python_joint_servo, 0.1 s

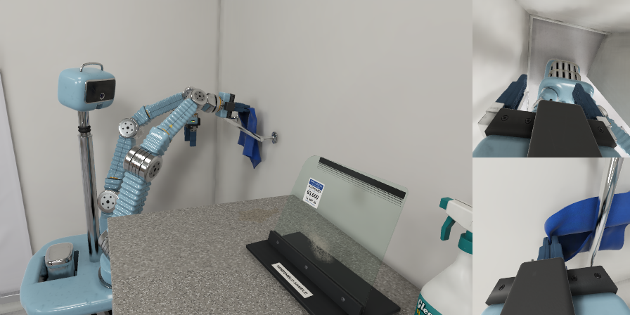R joints -23 11 22 65 -63 47 127, 583 -82 1164, 98 14 -16, -16 -2 -99, 5. L joints -28 13 -5 59 -19 115 16, 425 203 960, 0 0 -100, 0 -100 0, 94. Torso joints 254. Camera 31 -1350 1382, 36 88 -30, 93 -37 4
right.servo_j([-0.407, 0.201, 0.392, 1.127, -1.105, 0.823, 2.222])
right.gripper.move(0.005)
left.servo_j([-0.493, 0.219, -0.082, 1.033, -0.335, 2.012, 0.287])
left.gripper.move(0.094)
torso.move(0.254)

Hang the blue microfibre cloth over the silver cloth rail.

right.servo_j([-0.434, 0.169, 0.417, 1.120, -1.022, 0.982, 2.163])
right.gripper.move(0.000)
